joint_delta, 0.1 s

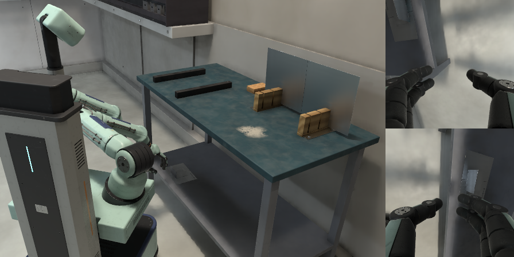R joints -67 98 -68 113 80 43 -10, 568 -128 340, 27 -26 -93, 66 -65 38, 30, tips 0 -27 176, 15 26 178, -15 25 178. L joints 22 67 37 89 119 -45 -166, 697 103 362, 20 -24 -95, -62 72 -31, 70, tips 0 47 176, 15 -45 178, -15 -45 178. Torso joints 119. Camera -994 -728 1451, 86 22 -45, 25 -97 1

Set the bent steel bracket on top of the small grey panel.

R494499501502490504508499t500500500i500500500m500500500 L500499500501500500501501t500500500i500500500m500500500
